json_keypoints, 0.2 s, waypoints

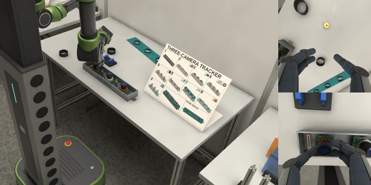R 360 82 61, 0 -2 -100, 14 -99 2, 37, tips 0 -28 145, 12 26 146, -12 26 146. L 511 308 173, 0 0 -100, 80 60 0, 47, tips 0 32 145, 12 -32 146, -12 -32 147. Base. Camera -598 -1138 1123, 58 51 -63, 71 -70 8
{"right": {"points": [359.4, 84.2, 180.8, 356.0, 110.6, 60.4, 363.8, 54.2, 61.3], "thumb": [0.0, -27.7, 145.2], "index": [11.5, 26.4, 146.3], "middle": [-11.5, 26.4, 146.2]}, "left": {"points": [511.1, 308.6, 292.9, 538.0, 328.5, 172.8, 484.4, 288.1, 172.9], "thumb": [0.0, 32.5, 145.0], "index": [11.5, -31.6, 146.3], "middle": [-11.5, -31.8, 146.6]}, "base": [0.0, 0.0, 0.000]}

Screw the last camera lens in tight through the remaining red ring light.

{"right": {"points": [360.1, 83.6, 181.3, 339.4, 103.6, 61.2, 381.0, 62.4, 61.4], "thumb": [0.0, -27.9, 145.1], "index": [11.5, 25.8, 146.1], "middle": [-11.5, 26.6, 146.2]}, "left": {"points": [511.7, 308.8, 292.5, 539.1, 328.7, 172.5, 484.5, 288.5, 172.5], "thumb": [0.0, 33.2, 145.0], "index": [11.5, -31.7, 146.2], "middle": [-11.5, -31.7, 146.7]}, "base": [-0.2, 0.7, 0.000]}
